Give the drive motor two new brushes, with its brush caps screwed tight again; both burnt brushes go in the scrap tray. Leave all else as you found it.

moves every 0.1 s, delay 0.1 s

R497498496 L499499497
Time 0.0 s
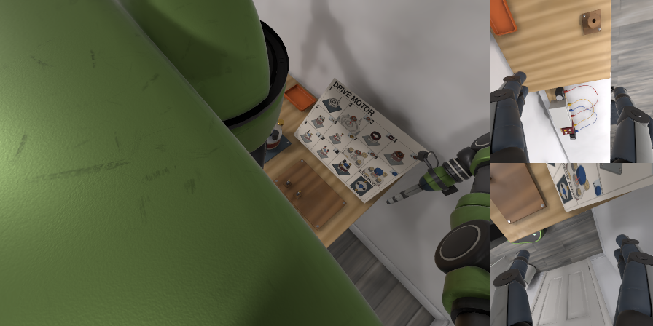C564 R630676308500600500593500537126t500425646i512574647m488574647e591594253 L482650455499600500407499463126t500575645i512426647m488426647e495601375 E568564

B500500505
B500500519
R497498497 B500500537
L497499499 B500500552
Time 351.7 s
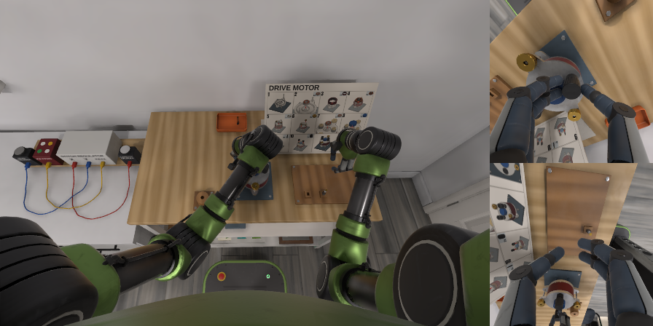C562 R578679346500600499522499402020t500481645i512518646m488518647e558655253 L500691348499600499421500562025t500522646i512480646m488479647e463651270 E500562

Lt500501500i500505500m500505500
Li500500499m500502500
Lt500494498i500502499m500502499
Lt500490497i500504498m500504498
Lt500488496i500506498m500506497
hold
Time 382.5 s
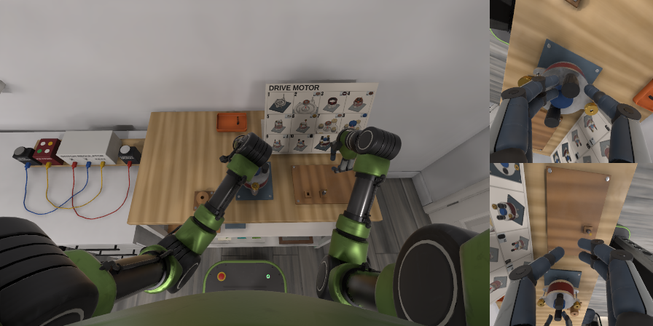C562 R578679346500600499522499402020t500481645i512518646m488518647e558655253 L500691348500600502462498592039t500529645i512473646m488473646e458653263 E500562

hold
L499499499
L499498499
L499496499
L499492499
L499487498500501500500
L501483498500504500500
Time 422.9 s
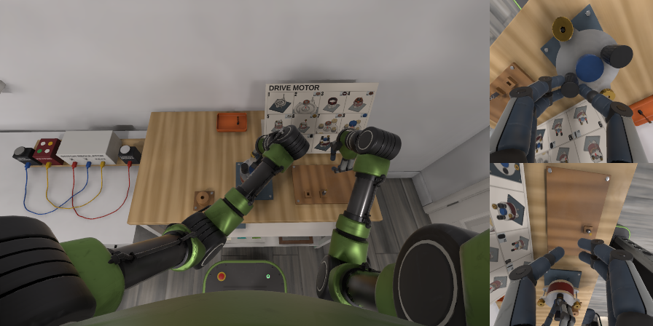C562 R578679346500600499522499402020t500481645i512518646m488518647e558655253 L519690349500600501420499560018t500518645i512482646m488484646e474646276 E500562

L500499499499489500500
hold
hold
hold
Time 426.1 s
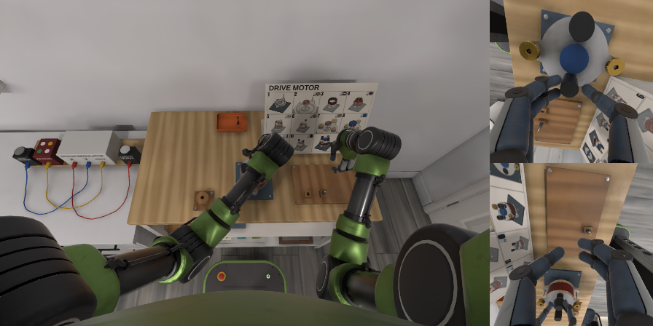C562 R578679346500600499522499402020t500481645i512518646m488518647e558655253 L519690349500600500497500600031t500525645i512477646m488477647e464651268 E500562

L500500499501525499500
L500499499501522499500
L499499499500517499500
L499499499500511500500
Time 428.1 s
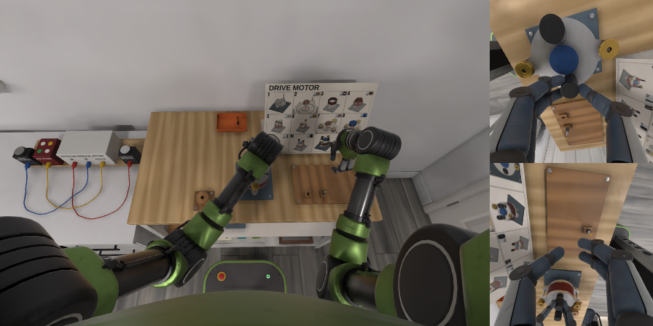C562 R578679347500600499522499402020t500481645i512518646m488518647e558655253 L519690349500600500531499595019t500517645i512481647m488482647e461652267 E500562

hold
Li500506498
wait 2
L499499499500495500500
L499499499500490500500t500493497i500507498m500509497
L499499499500484500500t500494497i500506498m500508497
L499499499500479500500t500494498m500507498
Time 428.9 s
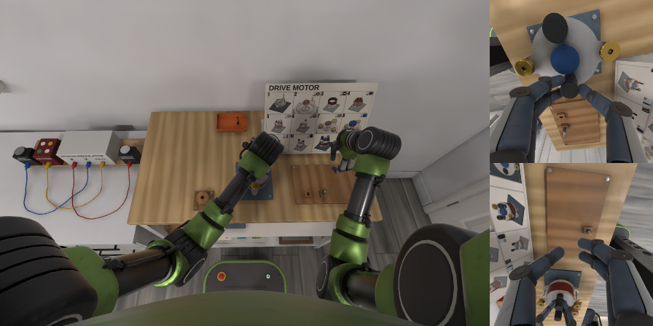C562 R578679347500600499522499402020t500481645i512518646m488518647e558655253 L519690349500600500524500597019t500517645i512482647m488482647e462652267 E500562

L499499499501476500500
L499499499501475500500
L499499499500475500500
L500499499500475500500
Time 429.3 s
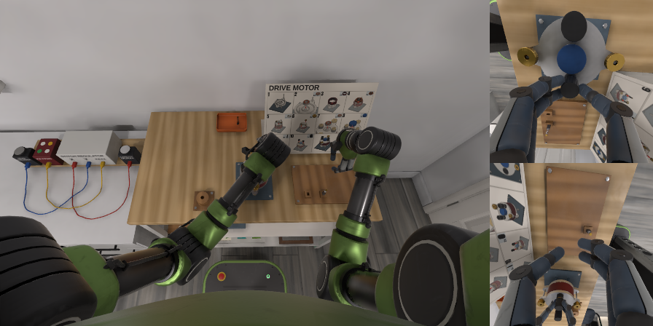C562 R578679346500600499522499402020t500481645i512518646m488518647e558655253 L519690349500600501498499600019t500518645i512482646m488483647e464651268 E500562

L500499500500475500500
L499499499500475500500
L499499499500475500500
L500499499500475501500t500492497i500507498m500508497
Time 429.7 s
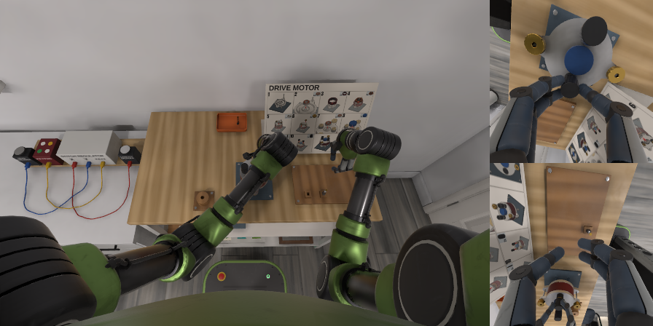C562 R578679346500600499522499402020t500481645i512518646m488518647e558655253 L519690349500600501469499595019t500518645i512482646m488483647e467650270 E500562

L500499499500475501500t500494498i500505499m500506498
L500499499500475500500t500493498i500506498
L499499499500475500500t500492497m500507498
L499499499500475500500t500491497i500507498
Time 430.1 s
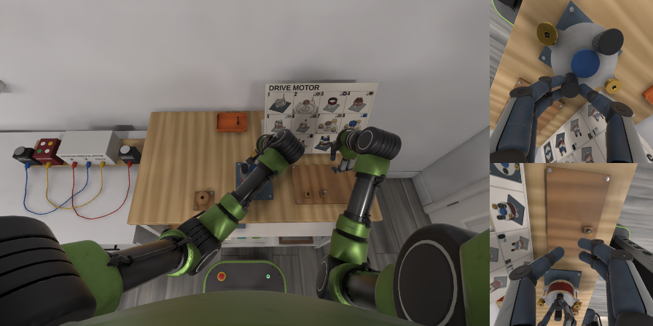C562 R578679346500600499522499402020t500481645i512518646m488518647e558655253 L519690349500600501443499582018t500518645i512482646m488483647e470648272 E500562

L500499499500475500500t500490496m500508497
L500499499500475500500i500508497
L500499499500478500500
L500499499500483500500
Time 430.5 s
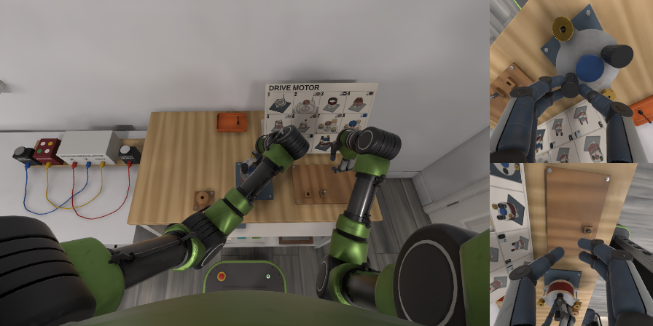C562 R578679346500600499522499402020t500481645i512518646m488518647e558655253 L519690349500600501420499560018t500518645i512482646m488484646e474646276 E500562

L500499499499489500500
hold
hold
L500499499500500500500
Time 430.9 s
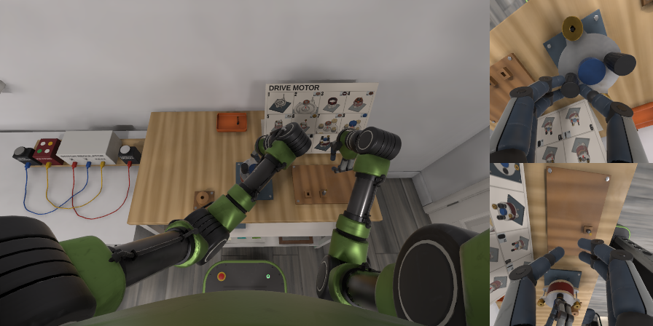C562 R578679346500600499522499402020t500481645i512518646m488518647e558655253 L519690349499600500415499552018t500518645i512483646m488484646e475645278 E500562

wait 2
Lt500495498i500504499m500503499
Lt500499500i500500501m500501500
Lt500501500i500498500m500498500
Lt500502500i500497500m500497500
L499500499t500503500i500496500m500496500
Lt500503500i500496500m500496500
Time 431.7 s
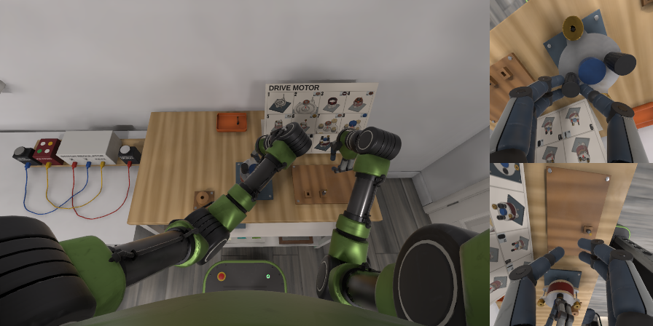C562 R578679346500600499522499402020t500481645i512518646m488518647e558655253 L519690349499600500415499552022t500520645i512481647m488483646e475645278 E500562

Lt500503500i500498500
Li500499500m500497500
Li500499500
Lm500498500
hold
Lm500499500
L499499499500502500500
L499499499500507500500
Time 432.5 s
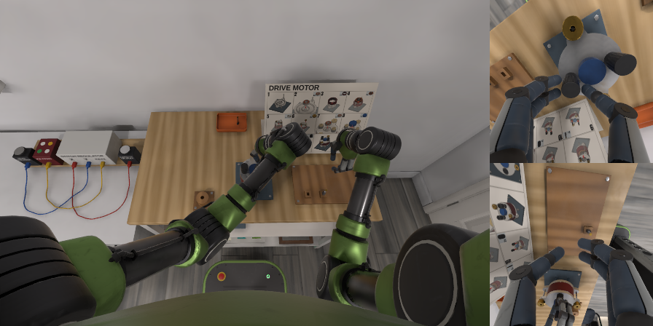C562 R578679346500600499522499402020t500481645i512518646m488518647e558655253 L519690349499600500415499553030t500524645i512477647m488477646e475645278 E500562

L499499499500513500500
L499499499500518500500
L499499499500522500500
L499499499500524499500
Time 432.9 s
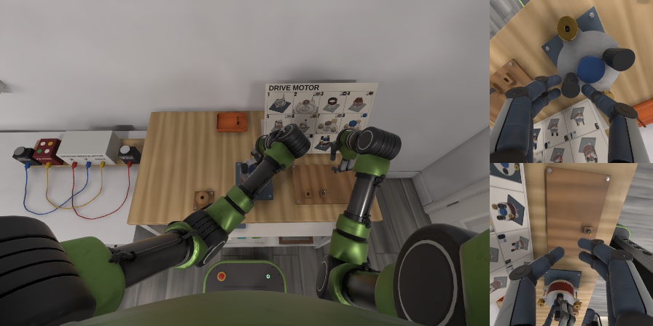C562 R578679346500600499522499402020t500481645i512518646m488518647e558655253 L519690349499600500422499562030t500524645i512477647m488477647e474646276 E500562

L499499499501525499500
L499499500501525499500
L499499499501525500500
L499499499500525500500
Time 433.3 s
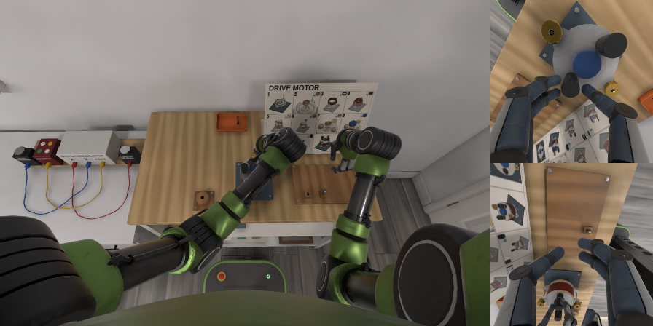C562 R578679346500600499522499402020t500481645i512518646m488518647e558655253 L519690349500600500442500582030t500524645i512477647m488477647e471648273 E500562

L499499498500525500500
L499500499500525499500
L500499499501525499500
L499499499501525499500
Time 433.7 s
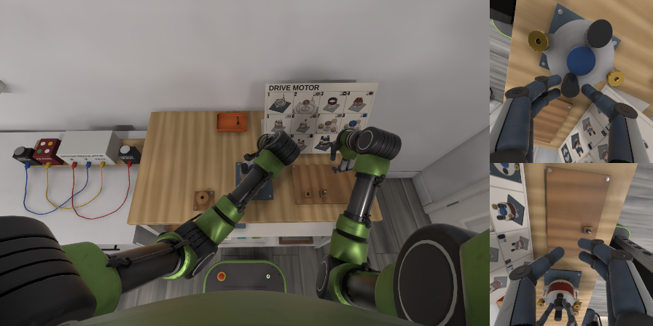C562 R578679346500600499522499402020t500481645i512518646m488518647e558655253 L519690349500600500468500595030t500524645i512477647m488477647e467650270 E500562

L499499499501525500500
L499499499500525500500
L499500499500525500500
L500499499500525499500
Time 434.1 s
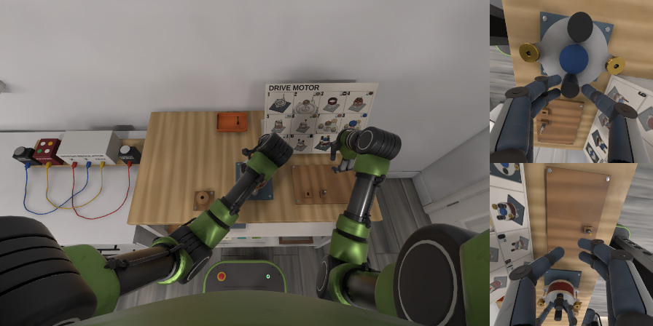C562 R578679346500600499522499402020t500481645i512518646m488518647e558655253 L519690349500600501497499600030t500524645i512477647m488477647e464651268 E500562

L500499499500523499500
L499500499500520499500
L499500499500514499500
hold
